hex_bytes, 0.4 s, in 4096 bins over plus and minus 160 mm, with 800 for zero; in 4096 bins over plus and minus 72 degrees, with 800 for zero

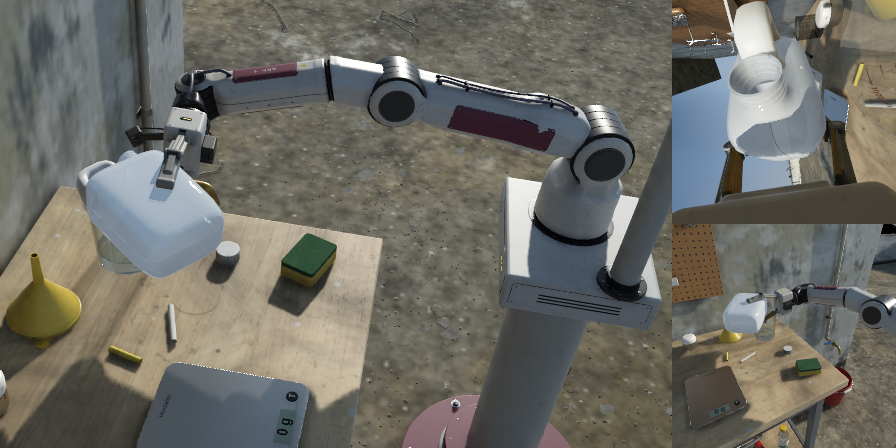R -180 826 1011, -6 7 -100, -7 99 8, 90. Camera 1033, 6 64 77, 100 -9 0

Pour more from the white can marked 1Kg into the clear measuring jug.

8107D07F187C80088875E
